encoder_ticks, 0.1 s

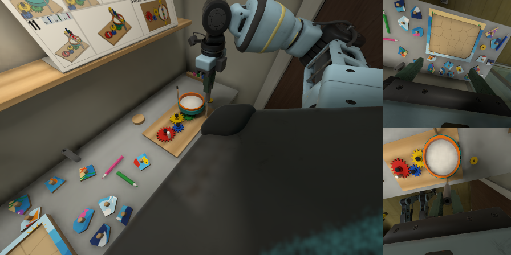R joints 112 89 -69 121 97 -101 -148, 375 -447 938, -1 0 -100, 1 -100 0, 19. L joints 117 46 -61 105 94 -116 60, 490 249 1004, 0 0 -100, 0 100 0, 110. Torso joints 349. Base. Head -55 52. Camera 177 -61 1243, 36 -51 -78, -82 -58 0
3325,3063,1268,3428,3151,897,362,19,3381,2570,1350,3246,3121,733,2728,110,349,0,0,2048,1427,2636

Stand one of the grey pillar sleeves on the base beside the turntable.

3318,3066,1264,3430,3146,907,361,0,3381,2570,1350,3246,3121,733,2727,110,349,0,0,2048,1427,2636
